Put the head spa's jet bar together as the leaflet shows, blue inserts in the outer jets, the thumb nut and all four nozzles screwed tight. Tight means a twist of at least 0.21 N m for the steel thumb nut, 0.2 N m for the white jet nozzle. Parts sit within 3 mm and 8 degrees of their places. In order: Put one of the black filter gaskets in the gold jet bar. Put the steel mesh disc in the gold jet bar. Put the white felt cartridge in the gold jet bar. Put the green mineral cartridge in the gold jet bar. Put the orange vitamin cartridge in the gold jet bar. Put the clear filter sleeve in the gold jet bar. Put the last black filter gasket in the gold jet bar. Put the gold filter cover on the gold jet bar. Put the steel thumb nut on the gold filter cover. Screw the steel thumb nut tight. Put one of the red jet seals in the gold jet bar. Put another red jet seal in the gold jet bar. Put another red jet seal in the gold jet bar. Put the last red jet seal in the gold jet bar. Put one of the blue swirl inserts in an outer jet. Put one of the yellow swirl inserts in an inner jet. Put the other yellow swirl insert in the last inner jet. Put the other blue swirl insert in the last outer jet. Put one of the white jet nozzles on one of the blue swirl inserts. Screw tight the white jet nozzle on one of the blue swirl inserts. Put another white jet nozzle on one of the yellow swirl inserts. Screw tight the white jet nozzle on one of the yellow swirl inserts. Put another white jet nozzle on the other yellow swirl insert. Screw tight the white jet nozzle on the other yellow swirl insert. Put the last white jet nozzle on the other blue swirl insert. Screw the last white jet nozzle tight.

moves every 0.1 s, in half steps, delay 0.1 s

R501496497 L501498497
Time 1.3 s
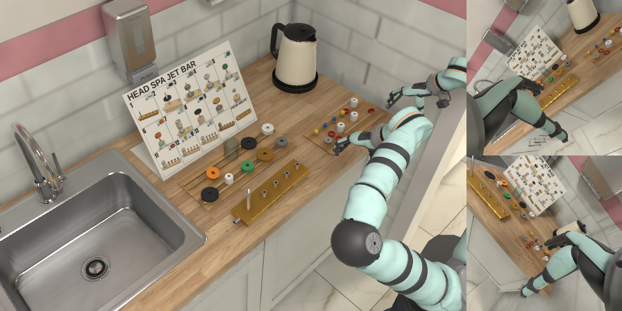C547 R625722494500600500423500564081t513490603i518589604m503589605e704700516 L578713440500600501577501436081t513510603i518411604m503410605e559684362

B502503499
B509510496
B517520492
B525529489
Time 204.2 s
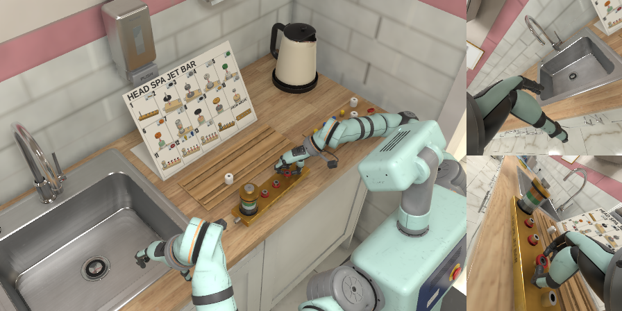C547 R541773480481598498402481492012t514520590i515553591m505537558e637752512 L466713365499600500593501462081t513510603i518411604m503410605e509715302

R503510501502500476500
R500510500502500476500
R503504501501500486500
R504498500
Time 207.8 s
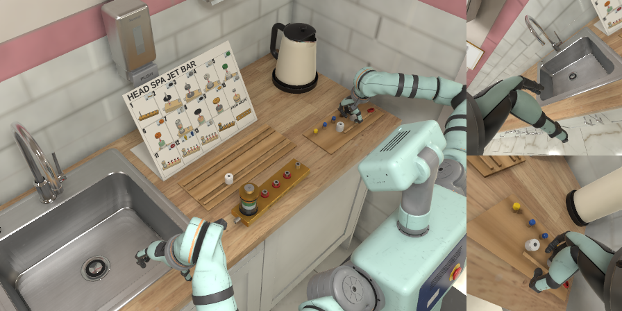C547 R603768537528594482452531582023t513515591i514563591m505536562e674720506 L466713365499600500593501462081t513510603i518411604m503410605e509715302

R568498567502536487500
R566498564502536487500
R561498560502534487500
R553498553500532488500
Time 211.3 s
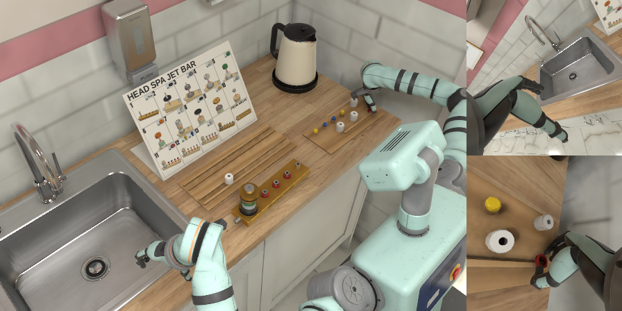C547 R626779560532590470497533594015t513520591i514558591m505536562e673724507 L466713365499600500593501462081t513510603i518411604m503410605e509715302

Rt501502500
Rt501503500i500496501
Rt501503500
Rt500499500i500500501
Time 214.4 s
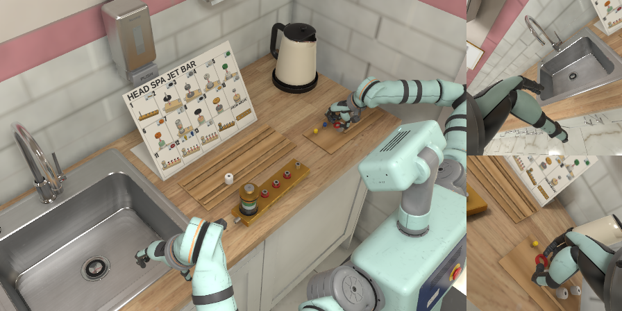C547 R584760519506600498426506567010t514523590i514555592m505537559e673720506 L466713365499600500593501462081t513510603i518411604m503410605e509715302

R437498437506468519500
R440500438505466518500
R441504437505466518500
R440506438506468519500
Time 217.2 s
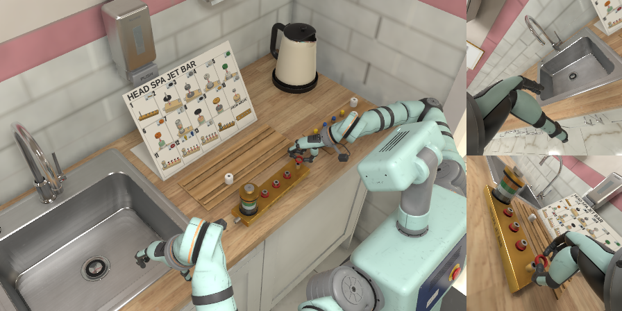C547 R551767489475597503405475517010t514523591i515554592m505537559e652739514 L466713365499600500593501462081t513510603i518411604m503410605e509715302

R505512502486498508500
R505512502488496507500
R504510500491498505500
R503508498
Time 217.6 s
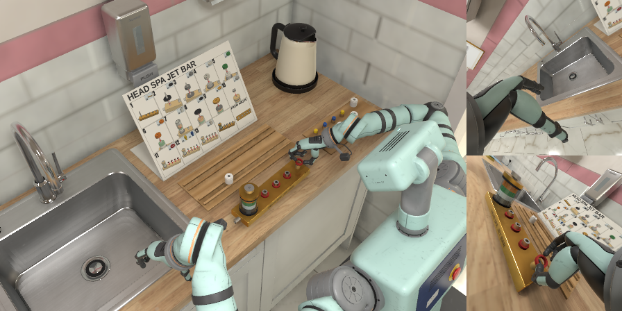C547 R552770489470595492406472518010t514523591i515554592m505537559e657743512 L466713365499600500593501462081t513510603i518411604m503410605e509715302

R501504497
R497500499
R496498500
R496496500
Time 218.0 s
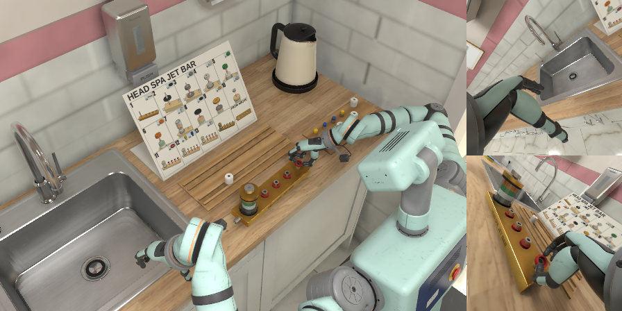C547 R551771489470595492406472518010t514523591i515554592m505537559e657744512 L466713365499600500593501462081t513510603i518411604m503410605e509715302

R497498499
R500500500
R500502500
R502504499501500497500
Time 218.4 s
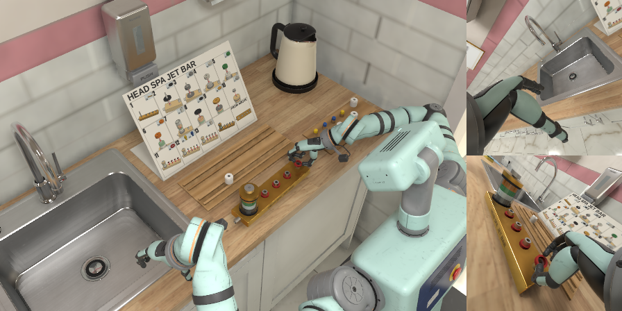C547 R551771489470595492406472518010t515522591i515554592m505537559e656744512 L466713365499600500593502462081t513510603i518411604m503410605e509715302

R502506499499500489500
R500506500495502480500
R500508500495502475500
R499510498496500477500
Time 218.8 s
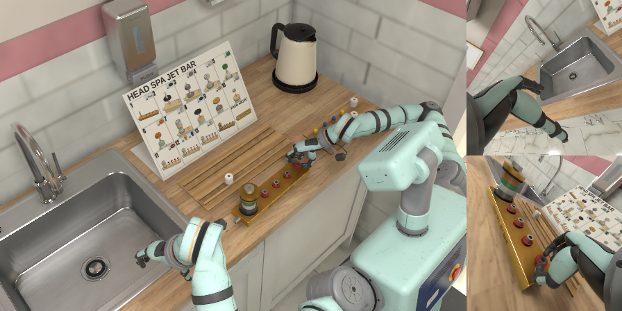C547 R551773489480597490404482519010t515522591i515554592m505537559e653743513 L466713365499600500593501462081t513510603i518411604m503410605e509715302

R500506500498500485500
Rt500502500
R502498499t500502500i500499500
hold
hold
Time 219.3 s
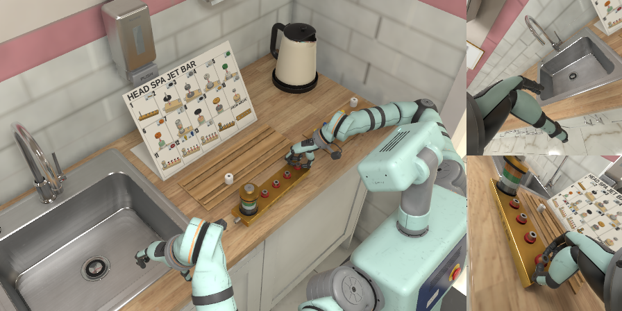C547 R551775489489599489402492520008t515524591i515552591m505536559e648741514 L466713365499600500593501462081t513510603i518411604m503410605e509715302

Rt500499499i500502500m500500501
Rt499496500i499506500m500500502
Rt499494500i499509500m500499503
R501498502t499494500i499509500m500500503
hold
Ri500502500
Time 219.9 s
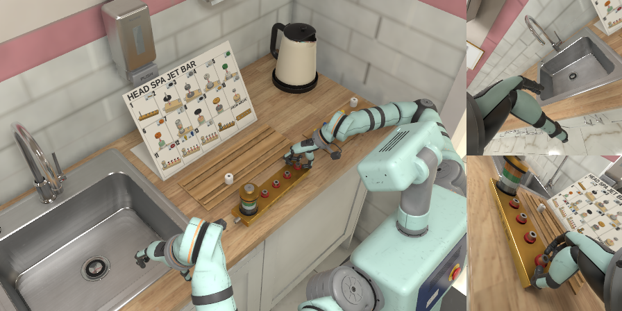C547 R551775489489599489402492520019t514517590i514561591m505536562e648741514 L466713365499600500593501462081t513510603i518411604m503410605e509715302

R503496498
hold
R502494499
R502478499
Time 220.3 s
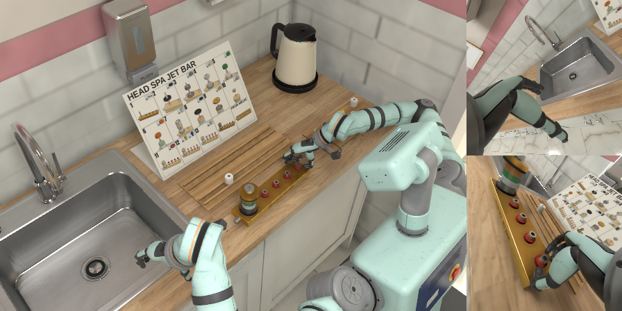C547 R551775489489599489402491520020t513516590i514562591m505536562e648741514 L466713365499600500593501462081t513510603i518411604m503410605e509715302

R504462503500502500500
R515460519500506500500t500502500i500499500m500500499
R527468540501510497500i500498500m500501500
R536482560503518496500m500500499
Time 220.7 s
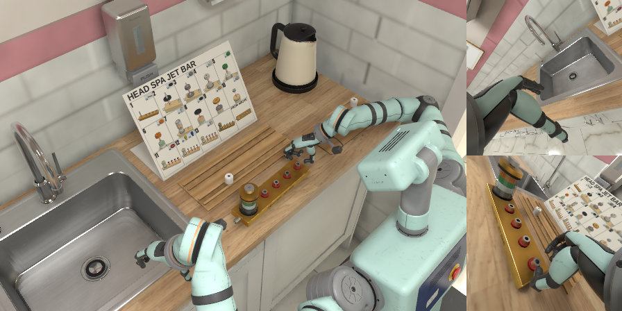C547 R552769491489599489403491522020t513517590i514562591m505536562e650737514 L466713365499600500593501462081t513510603i518411604m503410605e509715302

R543494577503524494500m500500499
R548500581503524494500m500500501
R550500580505524493500t500501500i500499500m500500499
R550500580505524493500t501500500m500500501
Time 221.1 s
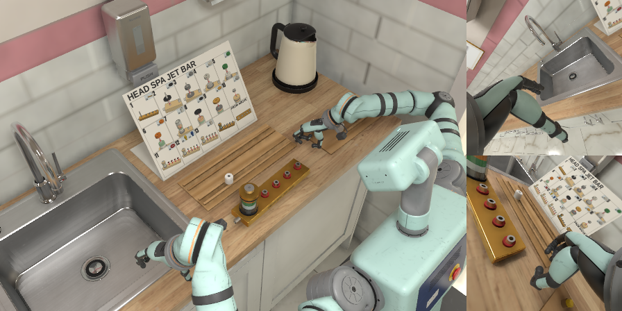C547 R561767507491599492407495537017t513518590i514560591m505537561e660732512 L466713365499600500593501462081t513510603i518411604m503410605e509715302

R548500581505524493500t500501500i500499500m500500499
R547500579505524493500m500500501
R547500572505524493500
R544500562503524494500
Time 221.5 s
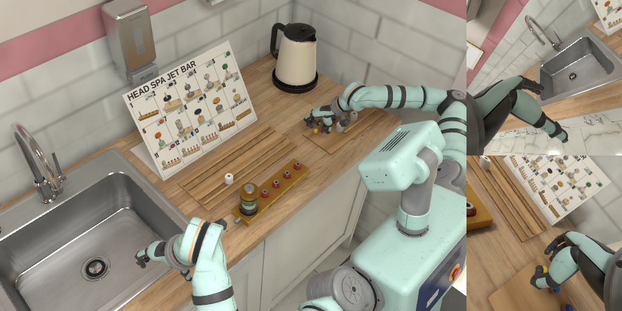C547 R571768525496600496415498553016t514519590i514559591m505537562e667728510 L466713365499600500593501462081t513510603i518411604m503410605e509715302

R538502552504520495500t500499500
R527506535503512498500
R514510522502504499500
R508506509
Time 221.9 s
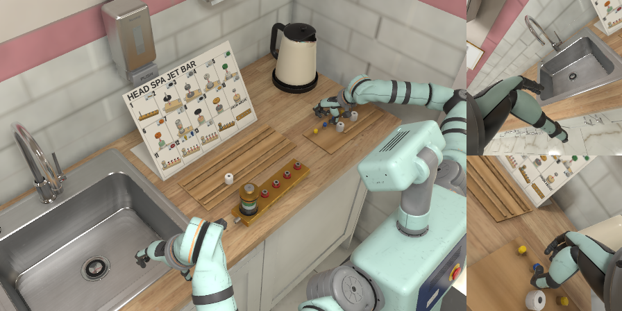C547 R580770537499600499424500565016t514519590i514559591m505537562e671727508 L466713365499600500593501462081t513510603i518411604m503410605e509715302

R503500501
hold
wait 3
R501498497
hold
